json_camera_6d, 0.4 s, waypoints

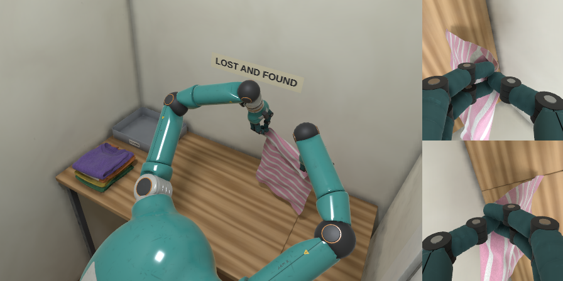R 357 88 1136, 35 45 82, -65 75 -13, 0, tips 0 -1 141, 12 -1 142, -12 7 146. L 203 -52 1234, 36 45 82, 65 -75 13, 0, tips 0 4 142, 12 -6 144, -12 -6 145. Base. Camera 1885, 4 -78 -63
{"right": {"position": [0.357, 0.088, 1.136], "rotation": [0.675, 0.484, -0.556, -0.647, 0.751, -0.131], "gripper": 0.000, "thumb": [0.000, -0.001, 0.141], "index": [0.012, -0.001, 0.142], "middle": [-0.012, 0.007, 0.146]}, "left": {"position": [0.203, -0.052, 1.234], "rotation": [-0.676, -0.485, 0.555, 0.645, -0.753, 0.128], "gripper": 0.000, "thumb": [0.000, 0.004, 0.142], "index": [0.012, -0.006, 0.144], "middle": [-0.012, -0.006, 0.145]}, "base": [0.000, 0.000, 0.000]}

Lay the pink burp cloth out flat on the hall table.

{"right": {"position": [0.357, 0.088, 1.136], "rotation": [0.675, 0.484, -0.556, -0.647, 0.751, -0.131], "gripper": 0.000, "thumb": [0.000, 0.018, 0.128], "index": [0.012, -0.014, 0.135], "middle": [-0.012, -0.015, 0.134]}, "left": {"position": [0.203, -0.052, 1.235], "rotation": [-0.676, -0.485, 0.555, 0.645, -0.753, 0.128], "gripper": 0.000, "thumb": [0.000, -0.018, 0.127], "index": [0.012, 0.011, 0.135], "middle": [-0.012, 0.012, 0.135]}, "base": [-0.003, 0.007, 0.033]}
